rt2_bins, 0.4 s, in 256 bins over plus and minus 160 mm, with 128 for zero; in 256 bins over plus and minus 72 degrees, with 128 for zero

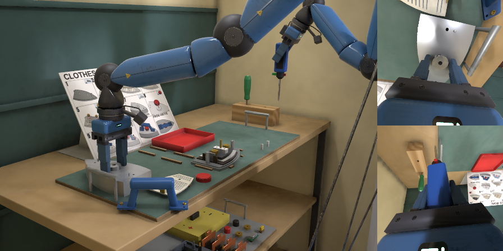R 463 -279 289, 50 8 -86, -17 99 0, 46. L 572 473 62, 0 0 -100, 0 100 0, 47. Base. Camera -165 1154 427, 57 -78 -26, -81 -59 1

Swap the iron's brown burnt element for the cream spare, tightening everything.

0 128 128 128 128 128 128 157 128 128 131 128 128 128 113 128 128 128
